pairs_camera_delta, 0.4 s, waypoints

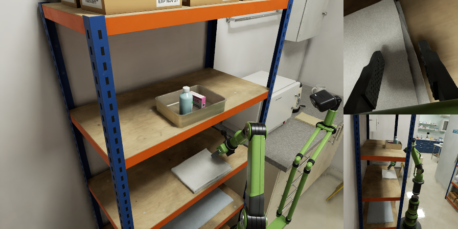R 255 230 1354, -37 49 79, 81 -25 53, 50. Camera 1875, -1 -86 -50

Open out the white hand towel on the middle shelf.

position x=+0 y=+18 z=+11 rotation rx=+0.0 ry=-0.1 rz=+0.0
